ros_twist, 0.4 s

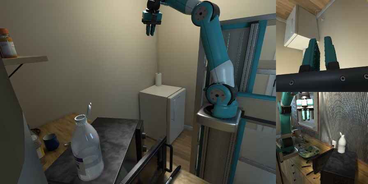R 235 -489 724, -19 -33 -93, 79 -61 6, 13. Camera 932 2 654, -72 -62 -31, -64 77 -6

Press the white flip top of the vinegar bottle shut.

twist: {linear: {x: 0.228, y: -0.015, z: -0.073}, angular: {x: 0.15, y: -0.52, z: 0.17}}
gripper: {position: 0.000}
